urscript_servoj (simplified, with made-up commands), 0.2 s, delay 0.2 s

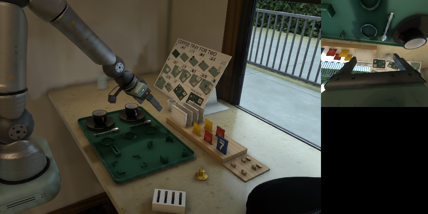R joints -8 4 -6 134 -13 2 4, 515 14 114, 64 1 -77, -15 98 -12, 110. Torso joints 521. Base. Camera 39 -835 566, 48 77 -43, 86 -51 3
servoj([-0.1454, 0.0704, -0.1127, 2.3395, -0.2220, 0.0401, 0.0612])
rq_move(0)
set_torso([0.521])
set_base([0.000, 0.000, 0.0000])

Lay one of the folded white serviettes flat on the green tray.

servoj([0.0696, 0.2491, -0.0187, 2.2836, -0.3019, -0.2739, 0.1918])
